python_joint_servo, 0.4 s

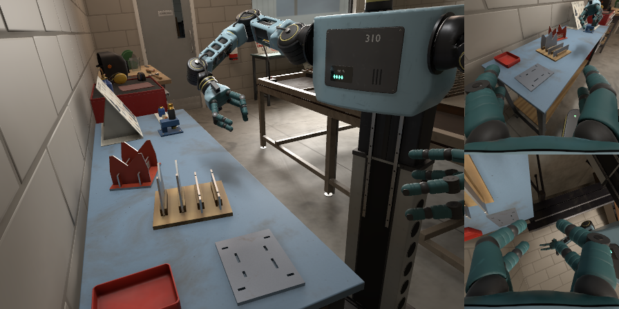R joints 46 111 -66 124 -29 67 13, 290 -275 209, -6 81 -59, -91 20 36, 39, tips 19 -28 131, 19 28 131, -19 28 131, -19 -28 131. L joints -31 41 37 122 123 -76 20, 365 265 234, 36 -90 -25, -93 -37 -2, 112, tips 19 66 131, 19 -66 131, -19 -66 131, -19 66 131. Torso joints 770. Base. Camera 821 435 477, -53 -75 -39, -79 60 -8
right.servo_j([0.801, 1.936, -1.160, 2.162, -0.503, 1.178, 0.229])
right.gripper.move(0.039)
right.move_thumb(0.019, -0.028, 0.131)
right.move_index(0.019, 0.028, 0.131)
right.move_middle(-0.019, 0.028, 0.131)
right.move_ring(-0.019, -0.028, 0.131)
left.servo_j([-0.538, 0.717, 0.646, 2.126, 2.140, -1.327, 0.352])
left.gripper.move(0.112)
left.move_thumb(0.019, 0.066, 0.131)
left.move_index(0.019, -0.066, 0.131)
left.move_middle(-0.019, -0.066, 0.131)
left.move_ring(-0.019, 0.066, 0.131)
torso.move(0.770)
base.move(0.000, 0.000, 0.000)

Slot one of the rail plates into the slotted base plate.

right.servo_j([0.920, 1.809, -1.131, 2.190, -0.856, 1.187, -0.753])
base.move(0.000, 0.000, 0.001)
